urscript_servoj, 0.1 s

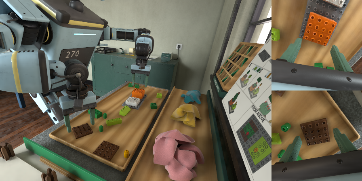R joints 82 69 -70 125 72 -86 87, 393 -319 40, 0 0 -100, -53 -85 0, 75. L joints 120 30 -103 107 87 -78 -3, 469 106 84, 0 0 -100, -99 -17 0, 69. Torso joints 389. Base. Camera 721 -639 373, -32 86 -39, 93 37 7
servoj([1.4398, 1.2013, -1.2234, 2.1824, 1.2542, -1.4970, 1.5159]) # right
rq_move(82) # right
servoj([2.0883, 0.5188, -1.7954, 1.8593, 1.5267, -1.3600, -0.0552]) # left
rq_move(96) # left
set_torso([0.389])
set_base([0.000, 0.000, 0.0000])

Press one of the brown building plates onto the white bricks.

servoj([1.4454, 1.2035, -1.2195, 2.1869, 1.2588, -1.5018, 1.5172]) # right
servoj([2.1168, 0.5649, -1.8108, 1.9109, 1.5351, -1.3551, 0.1039]) # left
rq_move(154) # left
set_torso([0.387])
